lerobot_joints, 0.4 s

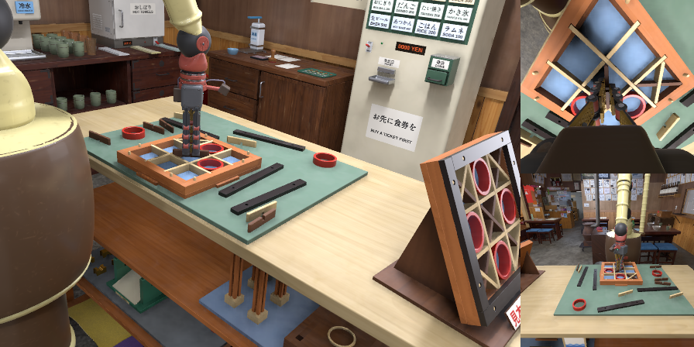R joints 9 8 49 98 0 25 -145, 480 -70 63, -1 0 -100, 70 71 0, 7. Torso joints 282. Base. Camera -249 -889 507, 71 56 -42, 65 -76 8
{"j1.pos": 9.1, "j2.pos": 8.2, "j3.pos": 49.0, "j4.pos": 98.1, "j5.pos": 0.4, "j6.pos": 24.8, "j7.pos": -144.7, "grip.pos": 5, "t1.pos": 282.0, "forward.pos": 0.0, "left.pos": 0.0, "turn_left.pos": 0.0}

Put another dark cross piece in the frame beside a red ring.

{"j1.pos": 9.1, "j2.pos": 9.6, "j3.pos": 49.8, "j4.pos": 97.4, "j5.pos": 0.4, "j6.pos": 23.4, "j7.pos": -144.6, "grip.pos": 0, "t1.pos": 282.0, "forward.pos": 0.0, "left.pos": 0.0, "turn_left.pos": 0.0}
